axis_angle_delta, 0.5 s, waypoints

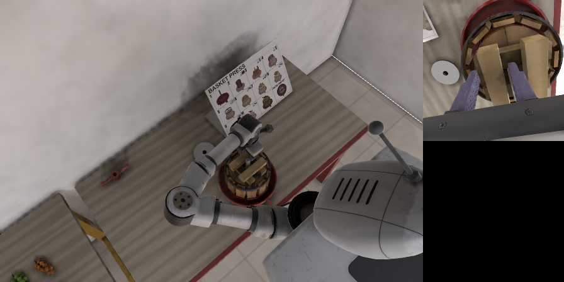R 584 -91 950, 0 1 -100, -100 1 0, 44. Base. Camera 209 282 2147, 38 -23 -90, -63 -77 -8

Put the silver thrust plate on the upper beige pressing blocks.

position: 5.9 -2.0 5.8; rotation: -0.08 0.09 -0.99 1.6
base: 0.0 0.0 0.0
